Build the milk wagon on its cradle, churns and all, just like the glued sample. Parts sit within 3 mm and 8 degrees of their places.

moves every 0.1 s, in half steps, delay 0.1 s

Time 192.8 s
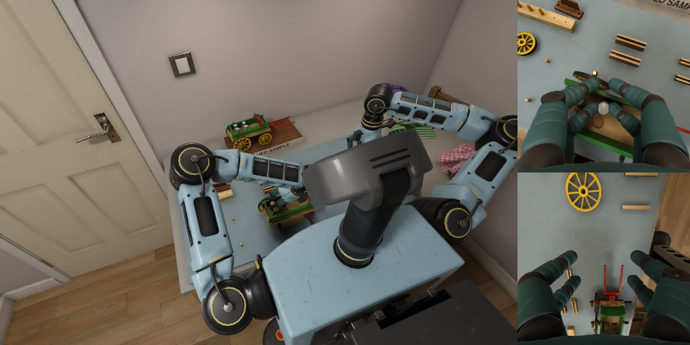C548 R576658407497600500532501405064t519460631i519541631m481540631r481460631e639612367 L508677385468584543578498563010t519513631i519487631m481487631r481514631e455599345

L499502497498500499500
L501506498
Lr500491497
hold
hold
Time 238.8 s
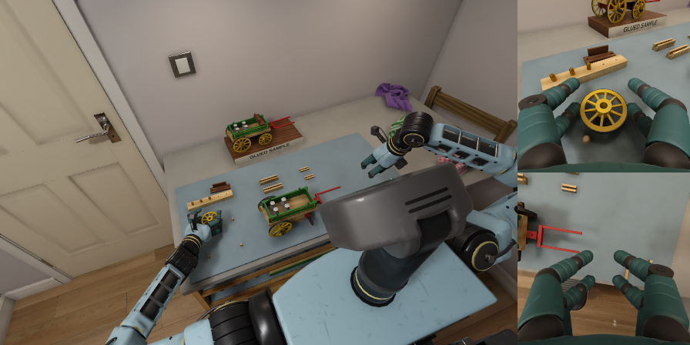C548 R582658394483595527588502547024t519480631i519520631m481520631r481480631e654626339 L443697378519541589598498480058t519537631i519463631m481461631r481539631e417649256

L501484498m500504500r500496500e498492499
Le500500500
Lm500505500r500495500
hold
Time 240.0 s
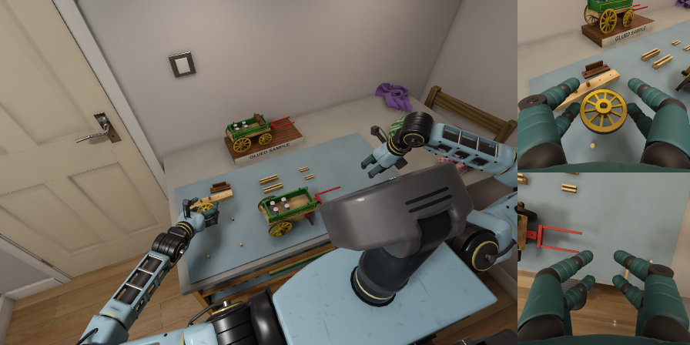C548 R582658394483595527589502547024t519480631i519520631m481520631r481480631e654626339 L444682378526547584596499471058t519537631i519463631m481461631r481539631e413635257

L564426486473556512500
L583434480467566516500
L600452475465574522500m500508500r500493500e499560593
L612472471465578528500m500508499r500492500e506564616
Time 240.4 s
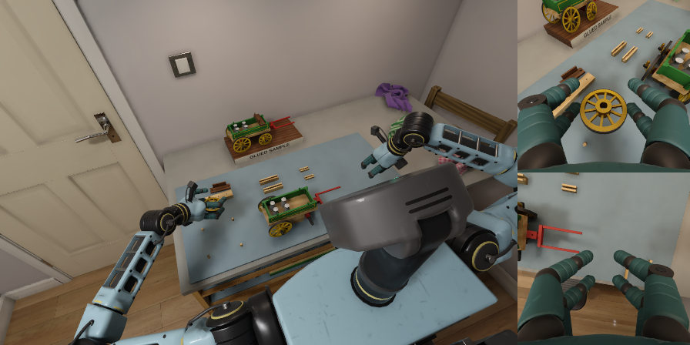C548 R582658394484595527589502547024t519480631i519520631m481520631r481480631e654626339 L456669372548565559579498438058t519537631i519463631m481461631r481539631e413639265

L621484470467580535500
L625492469471580541500m500508499
L626494472476580545500r500492499
L630494473480582546500r500491499e552494660
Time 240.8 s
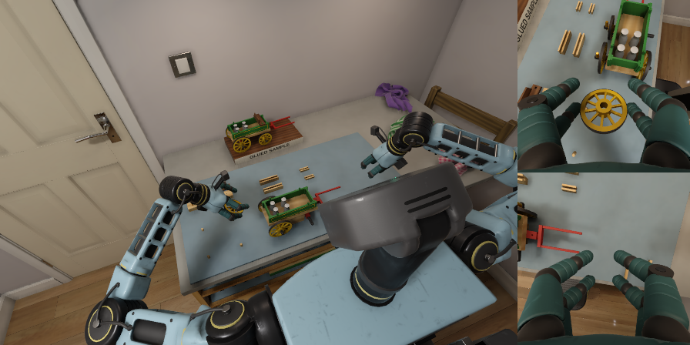C548 R582658394484595527589502546024t519480631i519520631m481520631r481480631e654626339 L475668365550584521541499409058t519537631i519463631m481462631r481539631e416646289

L628494473485580548500m500509499
L628492468494580549500
L628492466500580549500e582446630
L631492465504580548500r500491499e591418621
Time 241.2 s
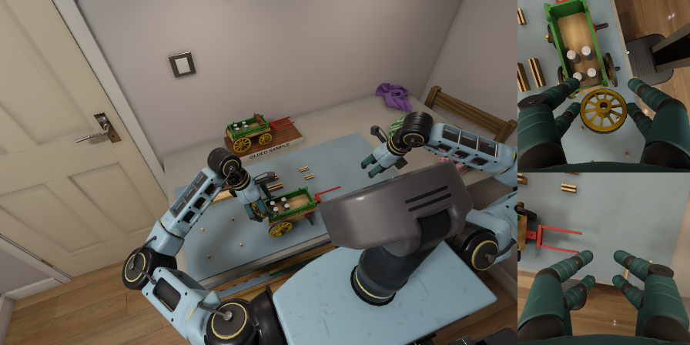C548 R582658394484595527589502546024t519480631i519520631m481520631r481480631e654626339 L494667359527596497494498400058t519537631i519463631m481462631r481539631e428641315

Re499500502 L629496464511580548500e597398604
L626500461516580546500e609396589
Re499496502 L621510462522578541500r500490499e615416572
L616520464525576536500m500510500e620432557
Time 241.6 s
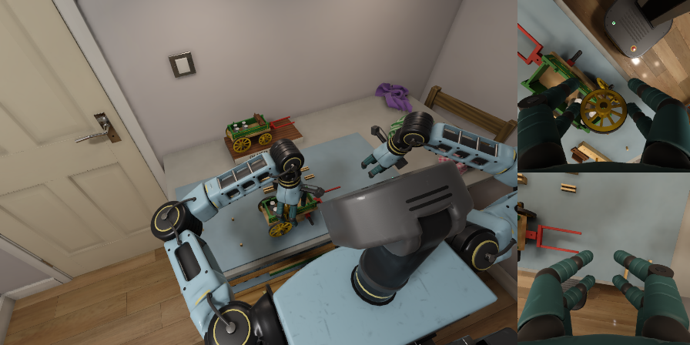C548 R583658394484595527589502546024t519480631i519520631m481520631r481480631e654625339 L514666355496600499448497414058t519537631i519463631m481461631r481538631e447624332

L600536469528570529500e605448539
L581548475528564524500e591460525
L556564479528558518500m500511499e564484516
L535578485527554514500
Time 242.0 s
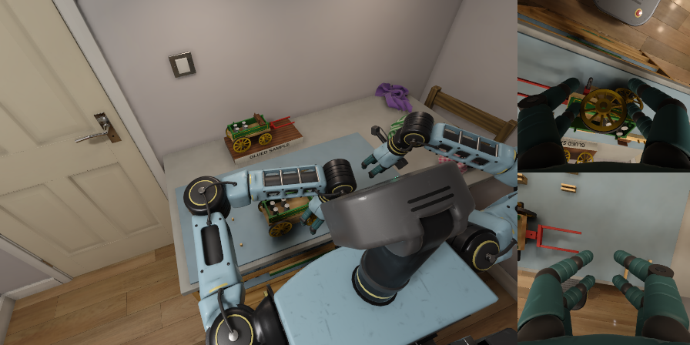C548 R583658394483595527589502547024t519480631i519520631m481520631r481480631e654625339 L528674354481596519419496441058t519537631i519463631m481461631r481538631e464617337

L516596491524548510500r500490499
L503610497521540507500
L496600505514528503500r500489499
L494574511509516499500
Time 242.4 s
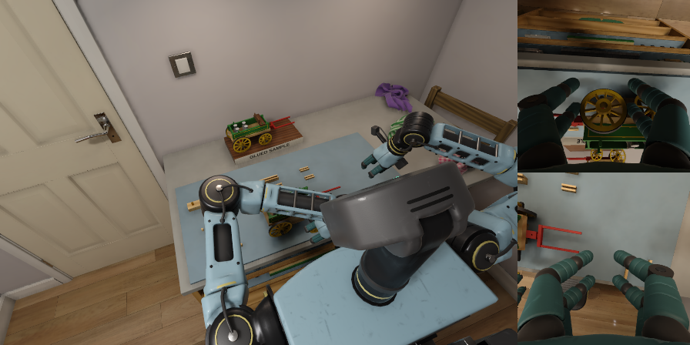C548 R583658394483595527588502547024t519480631i519520631m481520631r481480631e654625339 L529691355482591536407497463058t519537631i519463631m481462631r481538631e468621339

L494544517m500511498r500489498
L493522521
L493508514m500512498
L495502507
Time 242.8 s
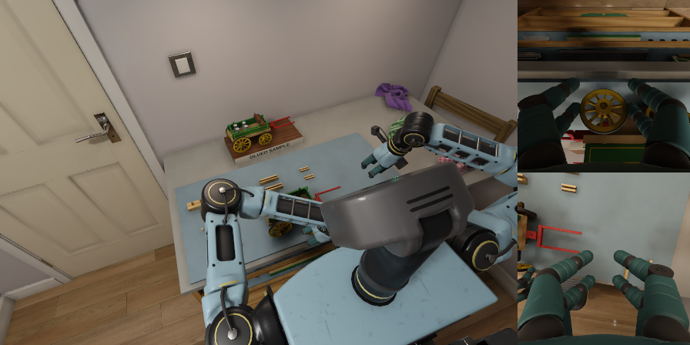C548 R583658394483595527588502547024t519480631i519520631m481520631r481480631e654626339 L529697359484591538406498466058t519537631i519463631m481462631r481538631e467623339

Lr500488499
Lm500512499
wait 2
L498500499
L496500499
L495500502502500501500r500487500
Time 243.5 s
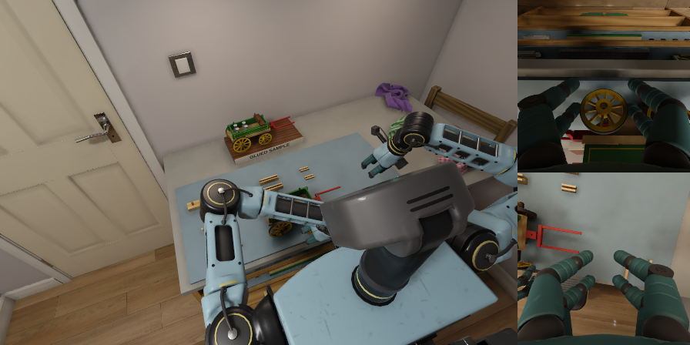C548 R583658394483595527588502547024t519480631i519520631m481520631r481480631e654626339 L528697360484591538406498465058t519537631i519463631m481462631r481538631e466623339

L494500506
L495500509
Lm500513499
hold
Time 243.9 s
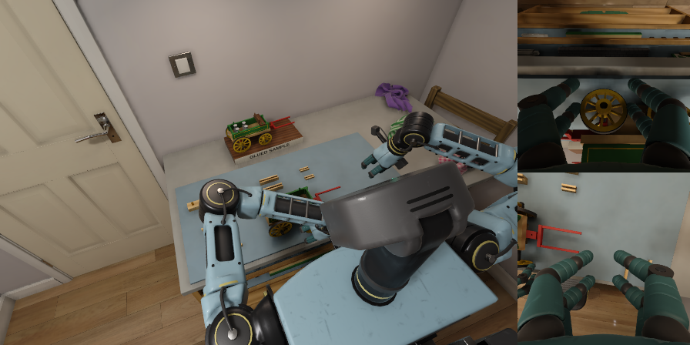C548 R583658394483595527588502547024t519480631i519520631m481520631r481480631e654626339 L528697361484591539406498465058t519537631i519463631m481462631r481538631e466623338

Lr500486499
Lr500486498
hold
hold
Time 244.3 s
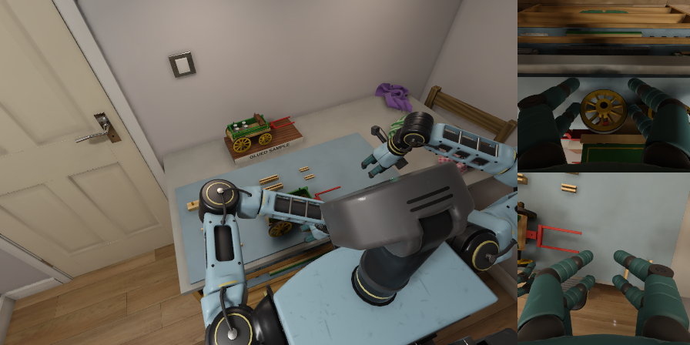C548 R583658394483595527588502547024t519480631i519520631m481520631r481480631e654626339 L528697361484591539406498465058t519537631i519463631m481462631r481538631e466623338

hold
Lr500486498
hold
Lm500514500
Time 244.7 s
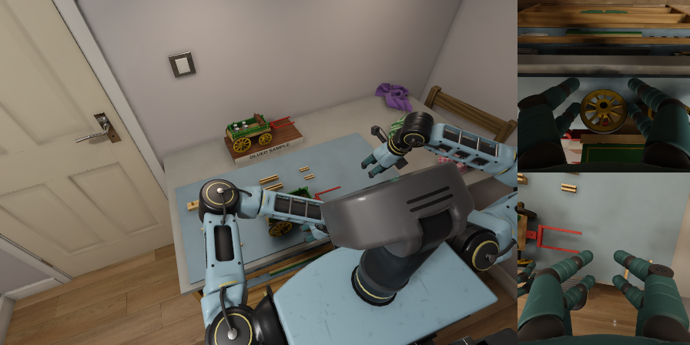C548 R583658394483595527588502547024t519480631i519520631m481520631r481480631e654626339 L528697361484591539406498465058t519537631i519463631m481462631r481538631e466623338

hold
Lm500514499
hold
Lr500485498
L498500499498500499500
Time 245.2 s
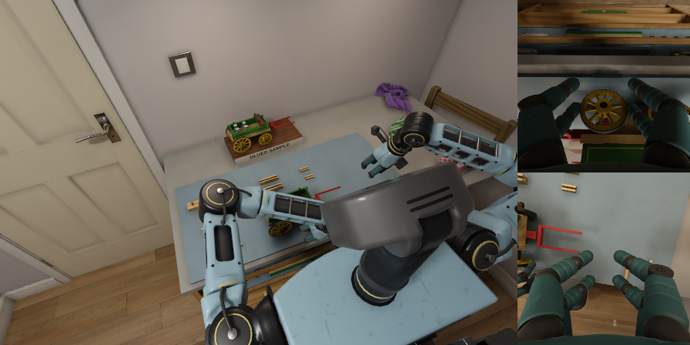C548 R583658394483595527588502547024t519480631i519520631m481520631r481480631e654626339 L528697361484591539406498465058t519537631i519463631m481462632r481538631e466623338

L495498509496500499500
L492498518492500497500m500515498
L487498525491500497500
L487498525491500497500
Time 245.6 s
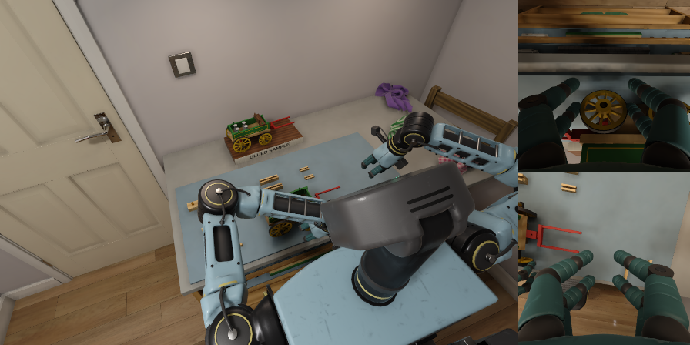C548 R583658394483595527588502547024t519480631i519520631m481520631r481480631e654626339 L527697363485592536406498465058t519537631i519463631m481462632r481538631e464623338

L489498519
L493498514496500499500m500515497
hold
Lm500516497
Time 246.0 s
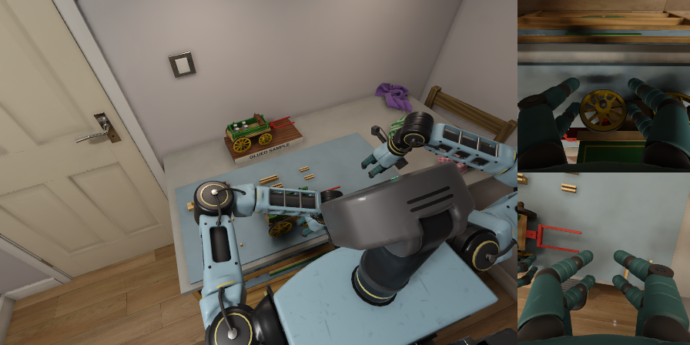C548 R583658394483595527588502547024t519480631i519520631m481520631r481480631e654626339 L526697366486594532406498466058t519537631i519463631m481461631r481538631e463623338

hold
Lr500485498
hold
Lm500516498
L497498501
Lm500517498
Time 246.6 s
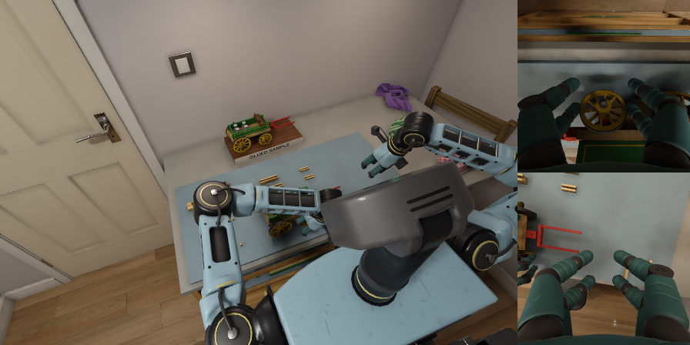C548 R583658394483595527588502547024t519480631i519520631m481520631r481480631e654626339 L525697367486594532406498466058t519537631i519463631m481462631r481538631e463623338

L497500501
hold
hold
hold
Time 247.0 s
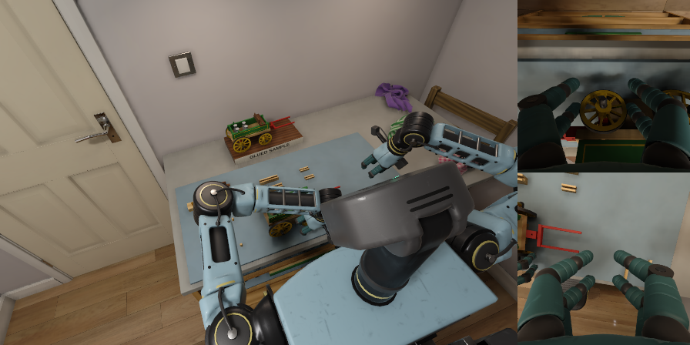C548 R583658394483595527588502547024t519480631i519520631m481520631r481480631e654626339 L525697367486594532406498466058t519537631i519463631m481462631r481538631e463623338

Lt500509500i500491500m500509500r500494500
Lm500507500r500495500
Li500493500m500506500r500497500
Lm500505500r500498500
Lm500503500r500499500
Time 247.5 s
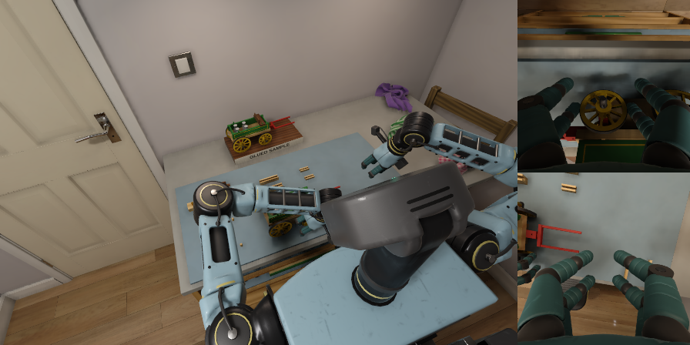C548 R583658394483595527588502547024t519480631i519520631m481520631r481480631e654626339 L525697367486594532406498466075t519546631i519455631m481461631r481539631e463623338

Lm500502501r500501500
Lm500501501r500501500
Lm500499500r500502500
L499498497m500498500r500503500
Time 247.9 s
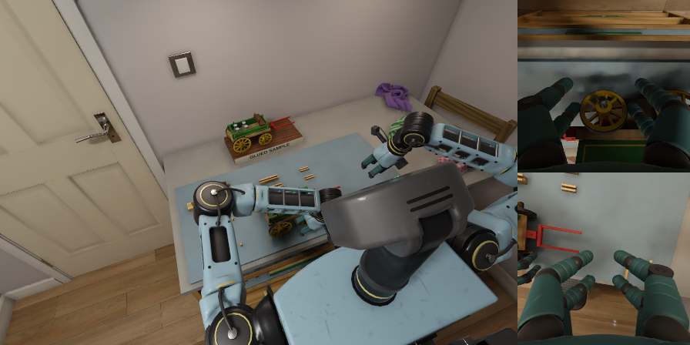C548 R583658394483595527588502547024t519480631i519520631m481520631r481480631e654626339 L525697367486594532406498466075t519546631i519454631m481460632r481540631e463623338

Lm500497500r500505500
L500492494m500496500
L503484484m500496500r500503500
L507472475m500496499r500502500
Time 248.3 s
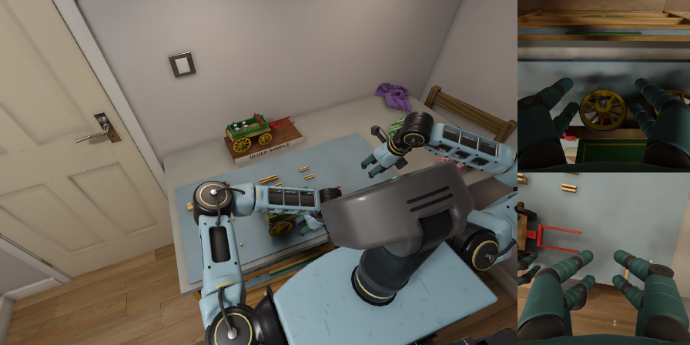C548 R583658394483595527588502547024t519480631i519520631m481520631r481480631e654626339 L525696367486594532406498465075t519546631i519454631m481457632r481545631e463623338

L512452466
L512442464
L511442470
L506456477
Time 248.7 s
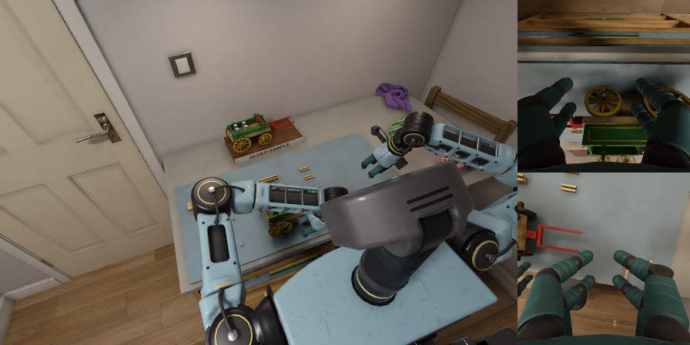C548 R583658394483595527588502547024t519480631i519520631m481520631r481480631e654626339 L528687361486594533406498466075t519546631i519454631m481454631r481546631e463619337

L502474488
L500488494
hold
hold
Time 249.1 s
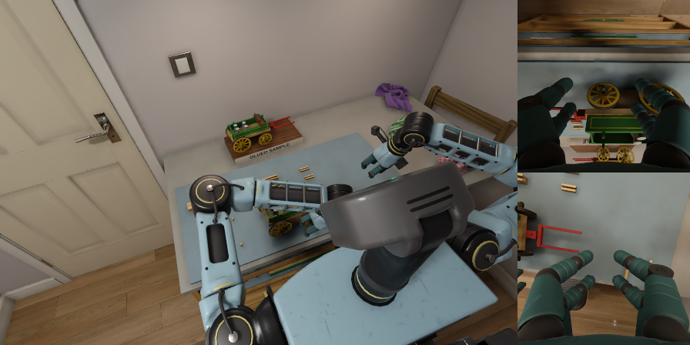C548 R583658394483595527588502547024t519480631i519520631m481520631r481480631e654626339 L528684360486594532406498466075t519546631i519454631m481454631r481546631e463617337

L499482497t500497500i500503500m500504500r500497500
L499460497t500488500i500512500m500513500r500489500
L498430499r500489500
L498410499502500501500t500489500i500511500m500512500r500489500
L499410497t500488500i500512500m500512500r500488500
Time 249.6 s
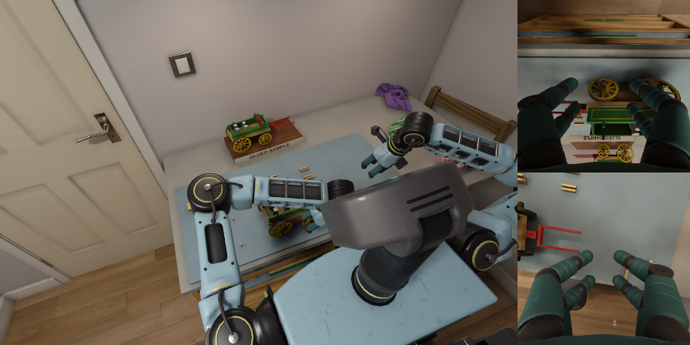C548 R583658394483595527588502547024t519480631i519520631m481520631r481480631e654626339 L528676360486594532406498465055t519535631i519464631m481464631r481537631e462613336

L498426495t500488500i500512500m500512500r500488500
L498456495t500487500i500512500m500512500r500487500
L499480497t500494500i500506500m500505500r500492500
Lt500495500i500506500m500505500r500494500
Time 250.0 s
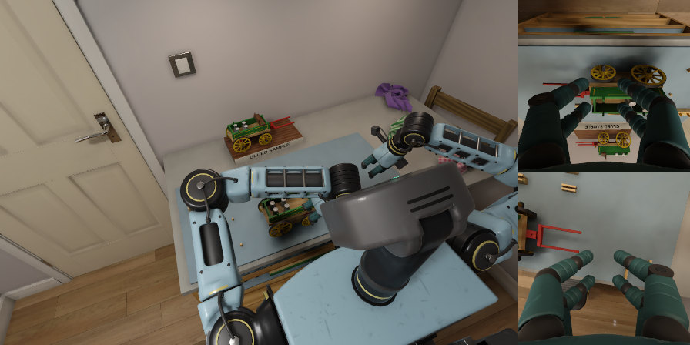C548 R583658394483595527588502547024t519480631i519520631m481520631r481480631e654626339 L528664360486593533406498466027t519521631i519477631m481478631r481523632e462608335

Lt500496499i500506499m500505499r500495499
Lt500489496i500516494m500516495r500484494
Lt500500499i500502500m500502500r500498500 B501500500
Lt500503501 B509500500
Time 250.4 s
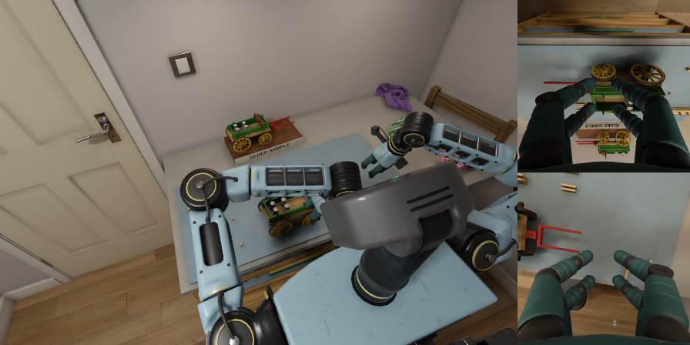C548 R583658394483595527588502547024t519480631i519520631m481520631r481480631e654626340 L528664360486593533406498466009t519512629i519488629m481487629r481512629e462608335

B521499499
Li500497501 B532499499
B534499499
Lr500501500 B527500500
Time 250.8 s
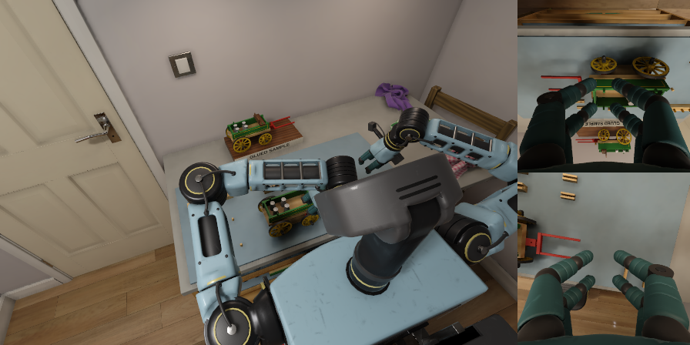C548 R580658403483595528589502546024t519480631i519520631m481520631r481480631e650625350 L525664369486593533406498466018t519517631i519483631m481483631r481517631e459608346

B514500500
hold
hold
L499498496
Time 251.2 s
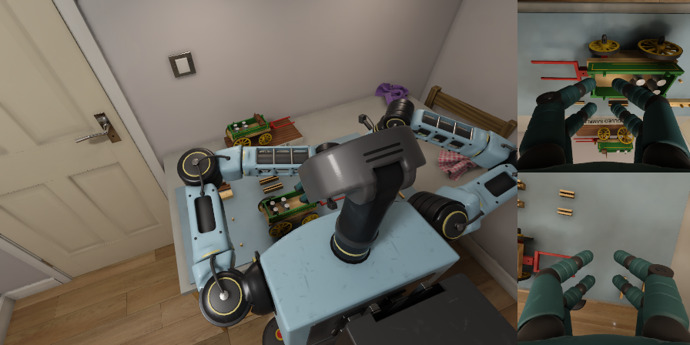C548 R578658408483595528589502546024t519480631i519520631m481520631r481480631e649626353 L523664374486593533406498466018t519517631i519483631m481483631r481517631e458608350

hold
hold
hold
hold
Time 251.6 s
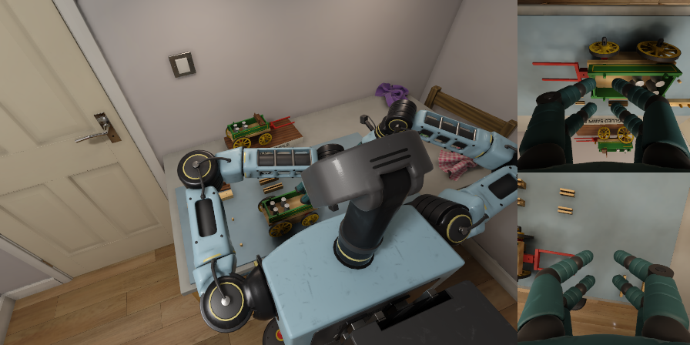C548 R578658409484595527589502546024t519480631i519520631m481520631r481480631e649626354 L523664375486593533406498466018t519517631i519483631m481483631r481517631e458608349

hold
hold
hold
L480502508500498500500
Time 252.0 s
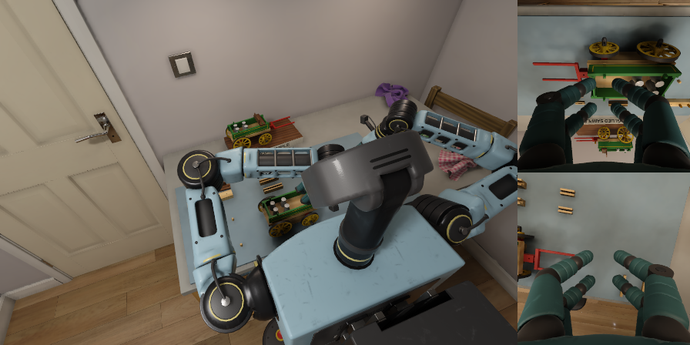C548 R578658408483595527589502546024t519480631i519520631m481520631r481480631e649626354 L523664374486593533406498466018t519517631i519483631m481483631r481517631e458608349

L459506520500494500500
L425512540496480499500
L396516555493464495500
L375520569489446494500
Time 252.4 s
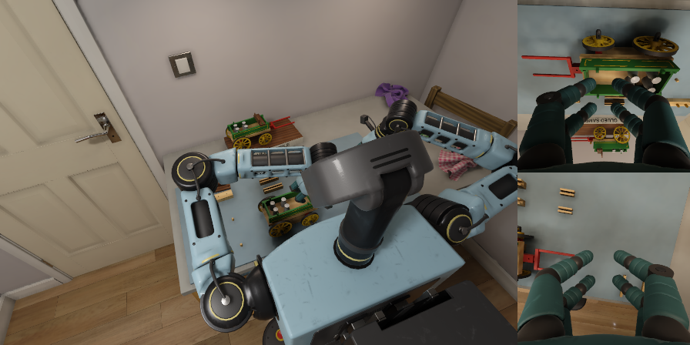C548 R578658408483595527589502546024t519480631i519520631m481520631r481480631e649626354 L517665377485594532408498462018t519517631i519483631m481483631r481517631e453609348

L364522574488432492500
L359522576489424490500
L357522578489420488500
L356520579491420489500
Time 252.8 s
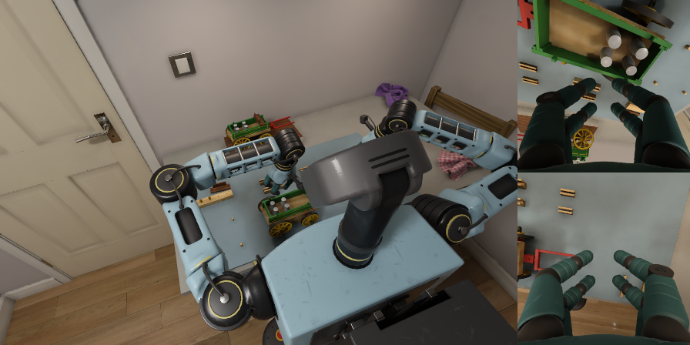C548 R578658408483595527589502546024t519480631i519520631m481520631r481480631e649626353 L492670389480597516432498427018t519517631i519483631m481483631r481517631e438615342

L355520577492420487500
L355522577494422485500
L356524575496422486500
L361528573499424485500
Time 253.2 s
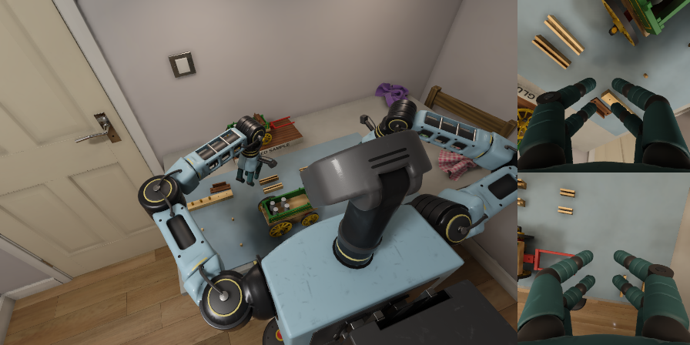C548 R578658408483595528589502546024t519480631i519520631m481520631r481480631e649626353 L468674401485599502473497404018t519517631i519483631m481483631r481517631e433620339

L371532568501428485500
L389542559504438489500
L410552547505452493500
L436564533503468497500
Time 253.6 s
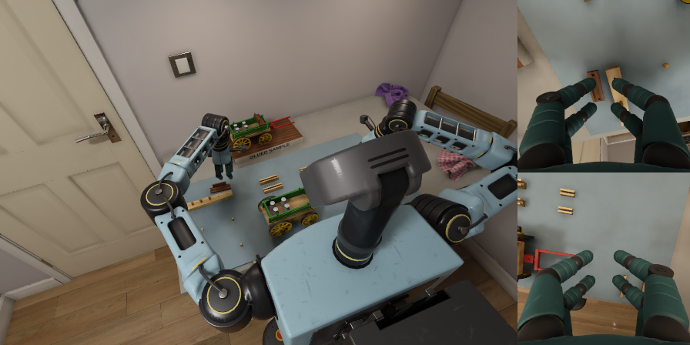C548 R578658408483595528589502546024t519480631i519520631m481520631r481480631e649626353 L448681411494600496513497401018t519517631i519483631m481483631r481517631e435625341

L461568520503482499500
L480562508
L493548502504496501500
L496528499
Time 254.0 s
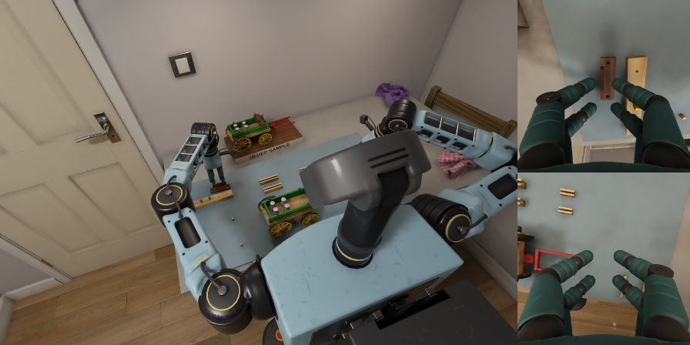C548 R578658408483595527589502546024t519480631i519520631m481520631r481480631e649626353 L442691414496600495524496403018t519517631i519483631m481483631r481517631e437629343

L499512497502500501500
hold
hold
hold
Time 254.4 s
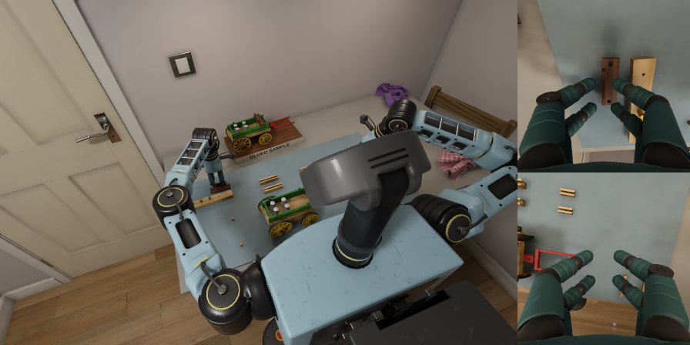C548 R578658408483595527589502546024t519480631i519520631m481520631r481480631e649626353 L441695415496600497525498403018t519517631i519483631m481483631r481517631e437631343

L501512498
L498524499
L498528499
L496524499
L499516497
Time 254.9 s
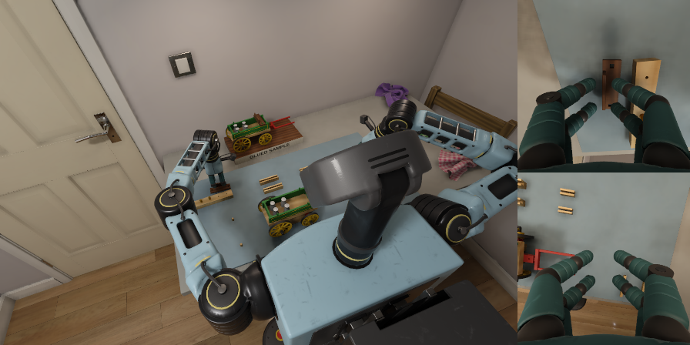C548 R578658408483595527589502546024t519480631i519520631m481520631r481480631e649626353 L441698415496600497525498403018t519517631i519483631m481483631r481517631e437632343

hold
hold
hold
Lt500495500i500505500m500504500r500495500
L501500496
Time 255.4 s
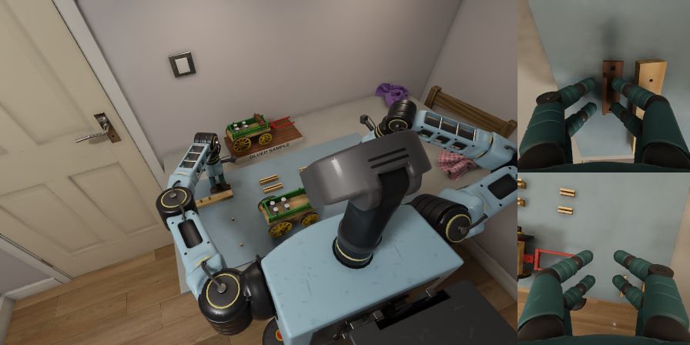C548 R578658408483595527589502546024t519480631i519520631m481520631r481480631e649626353 L441700415496600497525498403018t519517631i519483631m481483631r481517631e438633343

Lt500495500i500505500m500504500r500495500
L499500496t500495500i500505500m500504500r500495500
Lt500495500i500505500m500504500r500495500
Lt500495500i500505500m500504500r500495500
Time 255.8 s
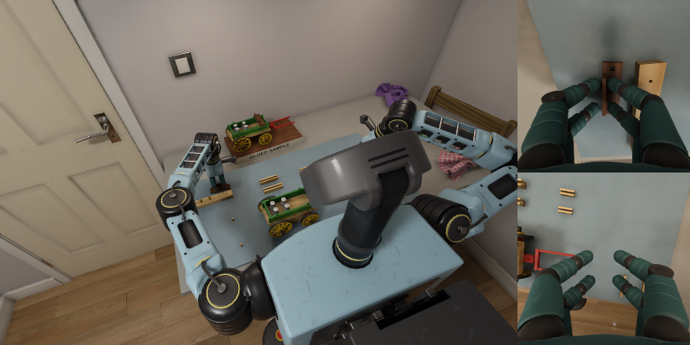C548 R578658408483595527589502546024t519480631i519520631m481520631r481480631e649626353 L441700415496600497525498403005t519510631i519489631m481488631r481511631e437633343

Lt500499500i500503500m500504500r500495500
L499498497t500501500i500500499m500502501r500499500
L499490497t500487493i500520489m500518491r500481490
L499482497t500475485i500536475m500534476r500465475
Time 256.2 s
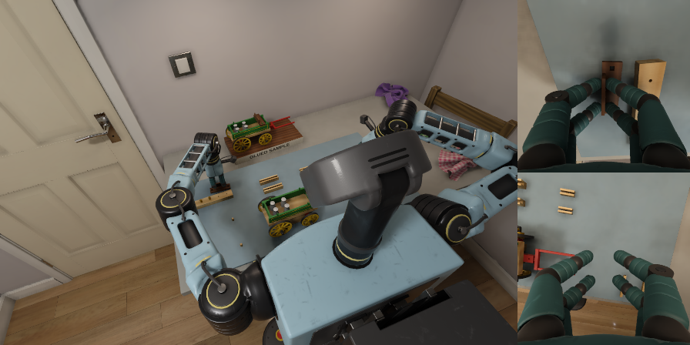C548 R578658408483595527589502546024t519480631i519520631m481520631r481480631e649626353 L441700415496600497525498403000t519508631i519491631m481491631r481508631e437633343

L499472497t500468477i500544461m500543461r500457460
L499468497
L499476497m500541463r500458461
Lt500470479
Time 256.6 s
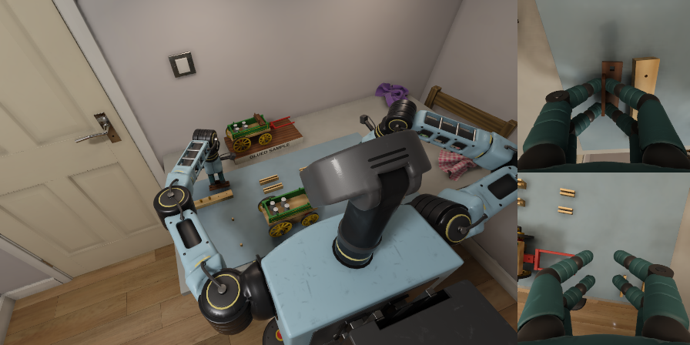C548 R578658408483595527589502546024t519480631i519520631m481520631r481480631e649626353 L441695415496600497525498403000t519507630i519493630m481492630r481506630e437631343

hold
L501498496
hold
hold
L501478496501498498500
